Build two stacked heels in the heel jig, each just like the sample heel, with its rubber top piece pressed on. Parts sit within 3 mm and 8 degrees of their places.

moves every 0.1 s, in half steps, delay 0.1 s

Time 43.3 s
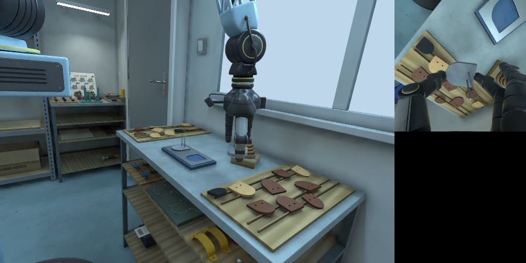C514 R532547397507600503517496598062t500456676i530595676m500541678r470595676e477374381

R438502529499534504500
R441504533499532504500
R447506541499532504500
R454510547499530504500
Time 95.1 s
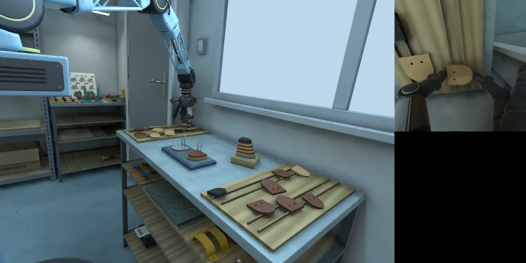C514 R487567561504600503457499590059t500457676i530624658m500540678r470624657e449427473

Rt500505500m500495500
R502500501t500502500i500499501m500496499r500499501
Rt500505499i500494505m500491498r500494505
Rt500506499i500493506m500489498r500493506
Ri500492506m500490498r500492506
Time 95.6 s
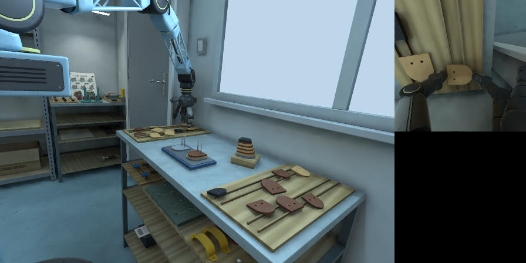C514 R487567561504600503457499590055t500459676i530622660m500537678r470621660e449427473

Rt500508499i500492506m500489498r500492506
Ri500492506r500492506
Ri500492505r500492505
Ri500492505r500492505
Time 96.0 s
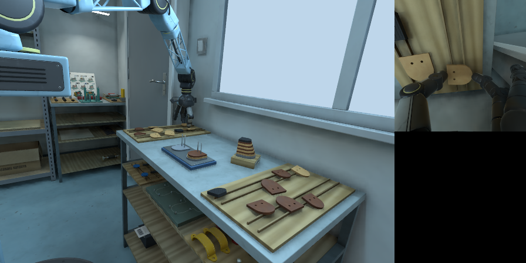C514 R487567561504600503457499590054t500459676i530612667m500537678r470612667e449427473

Ri500492505r500492505
R501496498i500492505r500492505
R504488495i500492505r500492505
R510476486i500493504r500493504
